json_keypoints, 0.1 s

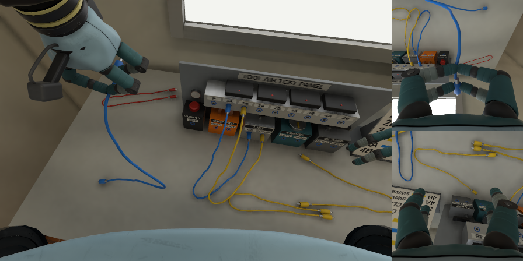R 302 -450 191, 0 0 -100, 0 100 0, 112, tips 19 -66 131, 19 66 131, -19 66 131, -19 -66 131. L 353 136 372, 20 -3 -98, 20 98 1, 0, tips 19 6 108, 19 -7 107, -19 -12 107, -19 11 107. Base. Head 0 60. Camera 119 -1 617, 51 0 -86, 0 -100 0
{"right": {"points": [302.4, -450.3, 310.9, 302.3, -516.3, 191.0, 302.1, -384.6, 190.9], "thumb": [18.6, -66.0, 131.1], "index": [18.6, 66.0, 131.1], "middle": [-18.6, 65.9, 131.1], "ring": [-18.6, -65.9, 131.1]}, "left": {"points": [329.0, 139.7, 489.8, 354.8, 145.8, 372.3, 350.8, 126.2, 372.2], "thumb": [18.5, 5.7, 107.6], "index": [18.6, -7.1, 107.4], "middle": [-18.6, -11.8, 107.3], "ring": [-18.6, 11.1, 107.3]}, "base": [0.0, 0.0, 0.000], "head": [-0.002, 1.040]}

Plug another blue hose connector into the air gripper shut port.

{"right": {"points": [302.2, -450.7, 310.8, 302.3, -516.5, 190.8, 302.1, -384.8, 190.8], "thumb": [18.6, -65.8, 131.2], "index": [18.6, 65.7, 131.2], "middle": [-18.6, 65.7, 131.2], "ring": [-18.6, -65.7, 131.2]}, "left": {"points": [337.5, 84.4, 420.6, 346.1, 89.8, 300.6, 342.0, 69.6, 301.2], "thumb": [18.6, -2.3, 101.0], "index": [18.6, 5.5, 96.7], "middle": [-18.6, 1.1, 97.6], "ring": [-18.6, -1.6, 97.6]}, "base": [-0.2, 0.0, 0.000]}
